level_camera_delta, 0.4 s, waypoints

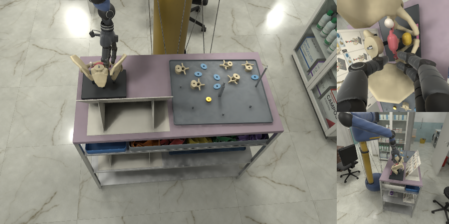R -233 1100 930, -5 96 -29, 17 29 94, 20, tips 0 -22 177, 15 21 178, -15 20 178. Base. Camera 2159, 5 86 51, 100 -6 0

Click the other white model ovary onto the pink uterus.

R500500500500500501490t500504500i500495500m500496500 B500500500
